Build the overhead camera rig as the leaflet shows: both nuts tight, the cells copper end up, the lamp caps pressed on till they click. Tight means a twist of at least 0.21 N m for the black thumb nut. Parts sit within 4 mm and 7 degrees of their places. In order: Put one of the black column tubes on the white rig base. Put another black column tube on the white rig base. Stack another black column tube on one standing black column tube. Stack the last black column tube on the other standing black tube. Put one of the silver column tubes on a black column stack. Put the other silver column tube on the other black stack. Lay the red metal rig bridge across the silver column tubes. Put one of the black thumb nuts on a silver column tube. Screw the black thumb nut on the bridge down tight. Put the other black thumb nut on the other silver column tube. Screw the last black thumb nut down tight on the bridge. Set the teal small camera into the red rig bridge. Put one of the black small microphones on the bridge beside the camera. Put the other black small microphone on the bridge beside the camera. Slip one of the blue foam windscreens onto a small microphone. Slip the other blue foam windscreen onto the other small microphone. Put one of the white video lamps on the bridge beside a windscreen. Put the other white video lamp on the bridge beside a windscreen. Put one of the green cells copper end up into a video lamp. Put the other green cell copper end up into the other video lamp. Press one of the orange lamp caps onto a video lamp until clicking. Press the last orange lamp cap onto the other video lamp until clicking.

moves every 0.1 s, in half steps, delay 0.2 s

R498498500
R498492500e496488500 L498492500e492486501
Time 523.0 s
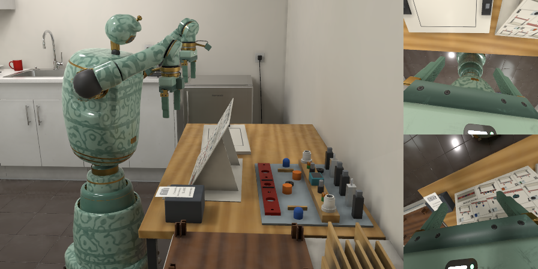C516 R471581603500600499527501596110e408548577 L485569711500600501475501403110e481518782

R498478502e490466503 L496478500e480464502
R496460502500500498500e489446507 L494460503500500498500e474446501
R494448503e487436510 L496448502e472438500
R496444500e489436511 L498444500e473438497
R500452500e493442509 L500452500e480446499
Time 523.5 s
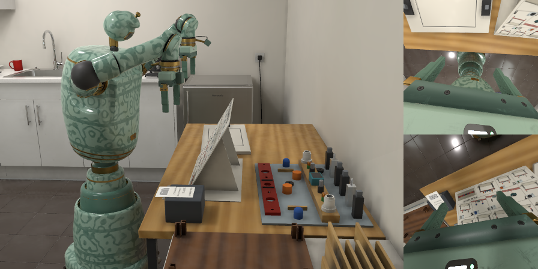C516 R471573603501600499527500596110e406538578 L484561711501600500475501403110e476508782

R502458500e495446509 L502458500e484450498
R502468500e495450507 L502468500e490456497
R502484500500500500500e497466504 L502484500e494472499
Le498490500
hold
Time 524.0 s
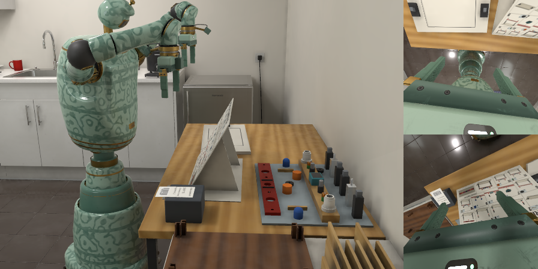C516 R471563603500600499527500596110e404524580 L484552711501600501475501403110e472495781

hold
hold
R498498500500460500460 L500498516
R498498500500422500460 L506502533
R500498502500406500460 L512506551
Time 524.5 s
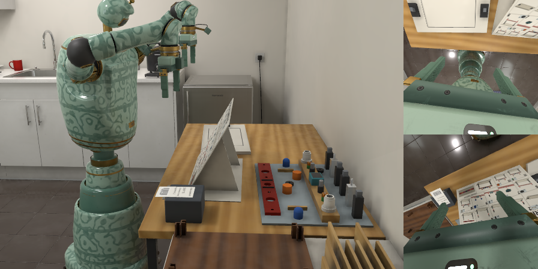C516 R471564603500600500516500599092e405525580 L485552712501600501475501403110e472496782

R500498502498404500469 L514508561
R498500500498404500500 L512508567
R498500500500406500500 L512506567
R498500500500406500500 L514506565
R500498498500410500500 L514508565
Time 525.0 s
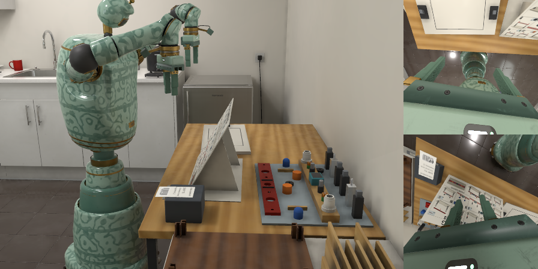C516 R471564603500600499434501575039e406530579 L488554727501600500475500403110e471500797

R494498485496438500500e494502499 L514508567
R488496467492470501500 L512508567
R479494442486482502500e473492493 L512506567
R474494419480478502500e461492491 L512506565
R470492405478474503500e454494490 L514508565
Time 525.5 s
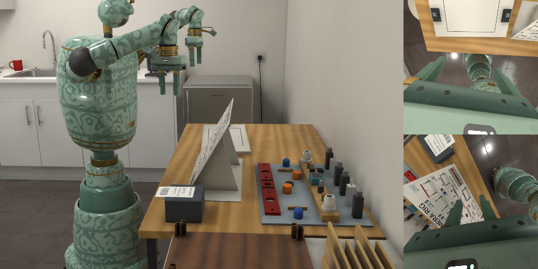C516 R469563596500600494406502534039e404531578 L492556745501600500475500403110e466507812

R467492399476472503500e454500490 L514508565
R467490399476472501500e456510489 L513504553
R467492397474472501500e458520489 L507504539
R469492395474472503500 L505502522
R469490397476472503500
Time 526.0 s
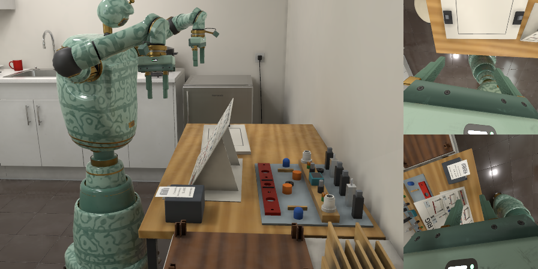C516 R460561570502596473400504508039e392533576 L496558760501600500475500403110e461514822

R472490403476472501500
R473492411478476501500
R479492430482482500500 L498500500
R486494453486486500500
R493496477
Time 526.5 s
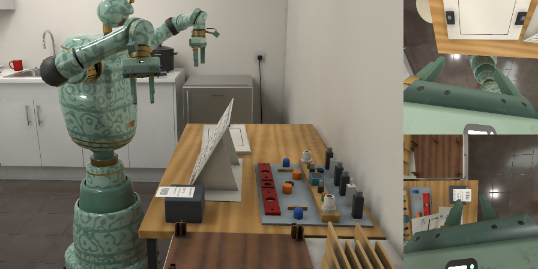C516 R453559547507590458401501486039e384538574 L496558761501600501475501403110e461514823

hold
hold
hold
E492500
E470500
E438499
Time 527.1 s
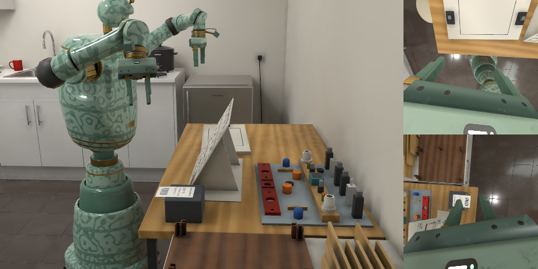C516 R452559543509588454402500482039e382539574 L496559761501600501475501403110e461514823

E404498
E379498
E366498
E369498
E387498
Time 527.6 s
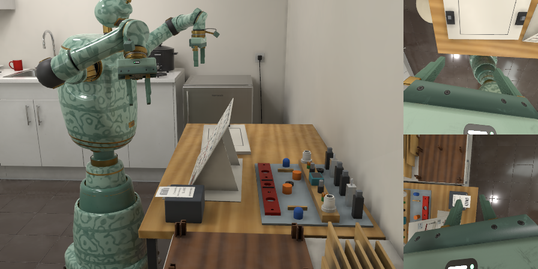C516 R452559543509588454402500482039e382539574 L496559761501600501475501403110e461514823

E418499
hold
hold
hold
hold
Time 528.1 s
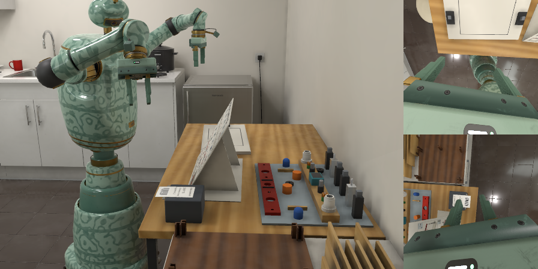C516 R452559543509588454402500482039e382539574 L496559761501600501475501403110e461514823

hold
hold
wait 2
B499497503
B498494508
B497490513
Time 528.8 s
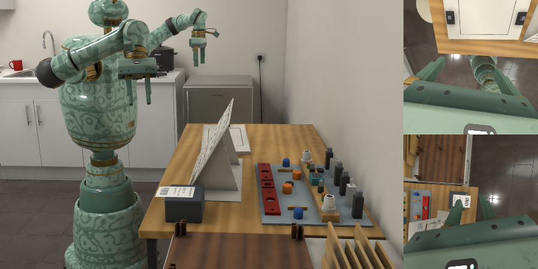C516 R453559543509588454402500481039e382539574 L496559761501600501475501403110e460514823

B496487517
B494483522
B493479526
B493476531
B492473535
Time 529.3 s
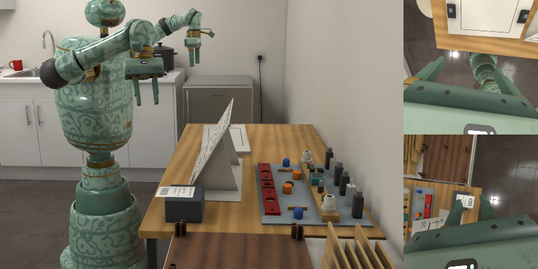C516 R460559541512588455403500475039e387539567 L488559762501600501482501402110e448514821

B491470539
B490467542
B489464546
B488461549
B488459552
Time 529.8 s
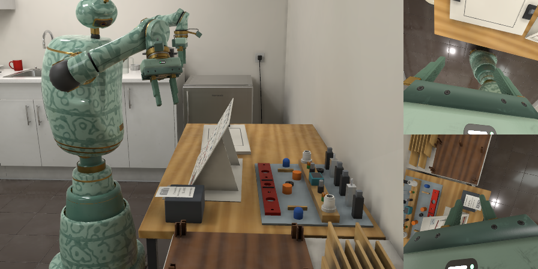C516 R474559540518588457407500462039e397539557 L473559762500600501495501400110e429514816

B488457555
B487455557
B487454559
B487453561
B486451562
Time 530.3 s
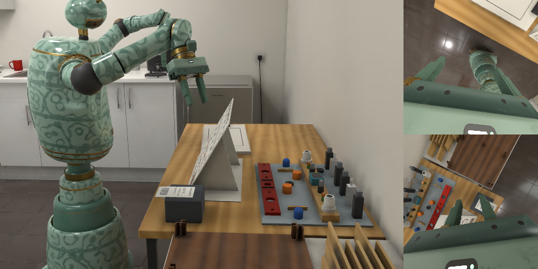C516 R499559541527588462418500442039e422539540 L448559758500600501517501402110e390514800

B486450563
B486449564
B486449564
B486449565
B486450564
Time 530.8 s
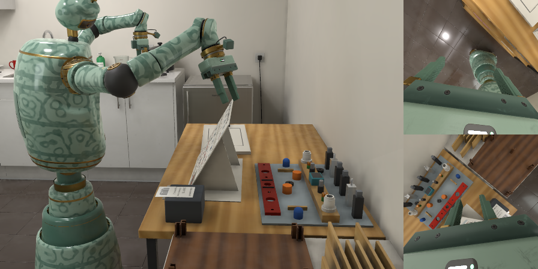C516 R524559549535588469434500425039e449539530 L423559747500600501540501408110e357514774

B486451563
B486451562
B486452561
B487454559
B487455557
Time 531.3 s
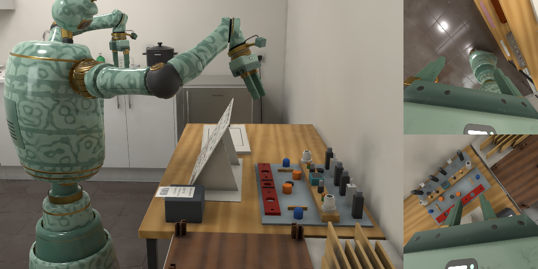C516 R546559562541588478453500412039e477539526 L402559732500600501560501420110e331514743

L500500502498500500500 B488457554
B488459552
B489462549
B489465546
B490467542
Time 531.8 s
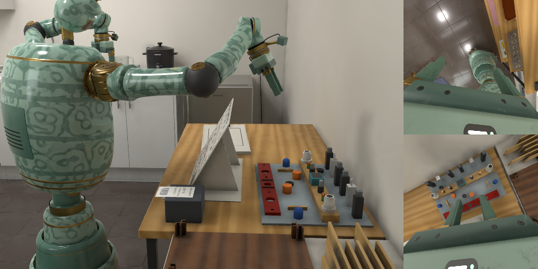C516 R560559576545588486470500405039e497539528 L388559716500600500574500432110e318514718

B491470538
B492473534
B493476530
B494480526
B494484522
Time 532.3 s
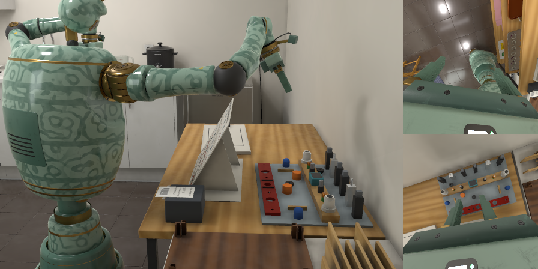C516 R570559588546588493484500401039e516539532 L379559703500600500583500444110e309514692

B495487517
B497490512
B499494507
hold
hold
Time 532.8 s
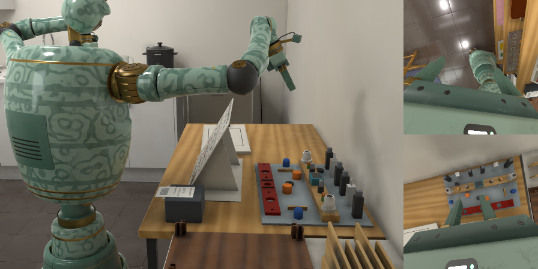C516 R574559595547588496491500400039e525539535 L376558696500600500586500450110e307514679

hold
hold
hold
hold
hold
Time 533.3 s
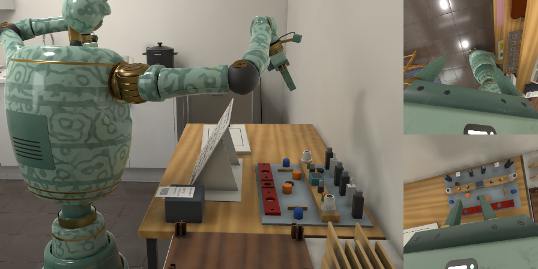C516 R574559595547588496491500400039e525539536 L376559696500600500586500450110e307514679

hold
hold
R507508489
R515520475500500498500
R527536457
R535548443501500496500
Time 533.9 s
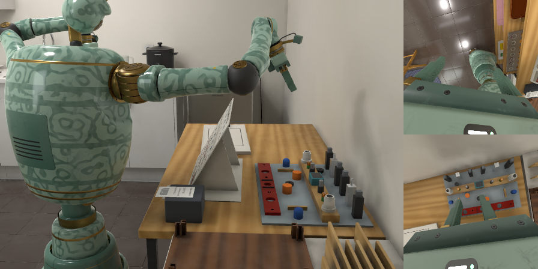C516 R576561593547588496491500400039e524540533 L376559696500600500586500450110e307514679

R542558434499500496500
R544560431499500496500
R545562429501500496500
R545562429501500494500
R545562429
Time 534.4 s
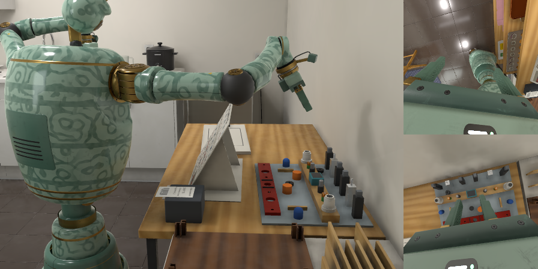C516 R587576576550587495491500400039e519544520 L376559696500600500586500450110e307514679

R545564427500500494500
R545562429
R545562429501502494500
R545562427501502494500
R545562427e496510491
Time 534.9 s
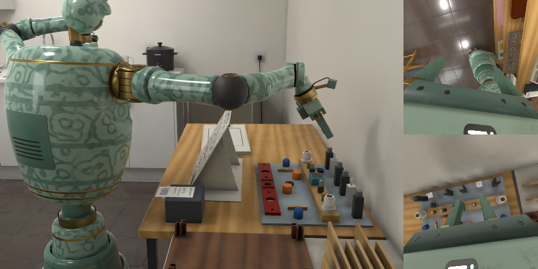C516 R598591558553585495491500400039e515545513 L376559696500600500586500450110e307514679

R545562429499500496500
R546562431500500494500
R544560433501500494500
R538552440501500494500
R531540452
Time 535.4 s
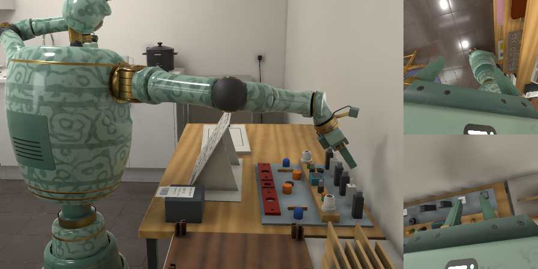C516 R610608539556582495491499400039e514546513 L376559696500600500586500450110e307515679

R521526468
R510512484500502498500
hold
hold
hold
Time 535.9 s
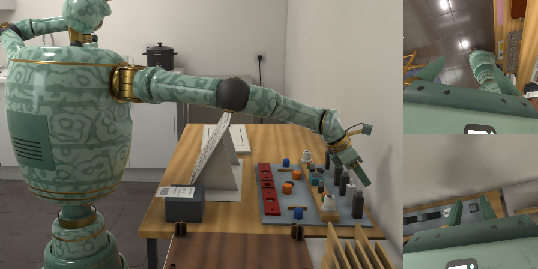C516 R616616530558581495491500400039e517548517 L376559696500600500586500450110e307515679

R498516500498500500500
R496534499496500499500
R496546499
R498552500
R498554500
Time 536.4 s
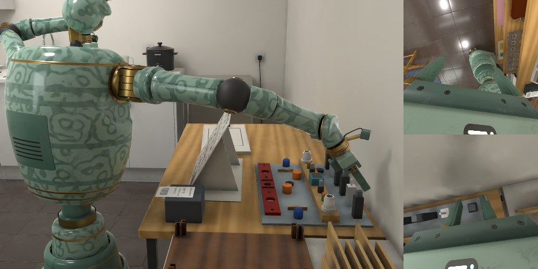C516 R615622530559581493491499400039e518549519 L376559696500600500586500450110e307514679

R498552500
R498540500
R500526498
R500512498
hold
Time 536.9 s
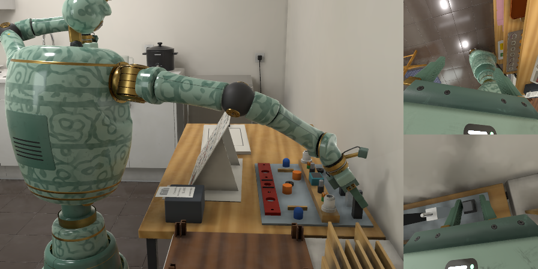C516 R615634530559581494491499400039e521553525 L376559696500600500586500450110e307515679

hold
R500498500498502500461
hold
R498500500500500500500
hold
